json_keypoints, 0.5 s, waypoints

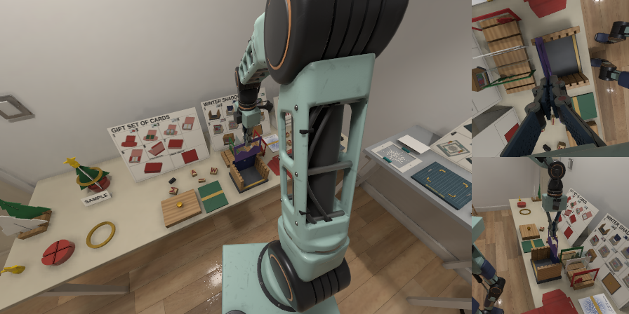R 497 57 250, 3 -6 -100, -92 -39 0, 1. Base. Camera -3 131 737, 65 -3 -76, -5 -100 0
{"arm": {"points": [494.0, 64.0, 370.0, 506.7, 60.8, 250.2, 487.6, 52.8, 250.2]}, "base": [0.0, 0.0, 0.000]}

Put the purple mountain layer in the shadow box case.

{"arm": {"points": [492.4, 67.0, 319.4, 504.4, 64.6, 199.6, 486.0, 56.8, 199.6]}, "base": [-0.1, 0.0, 0.000]}
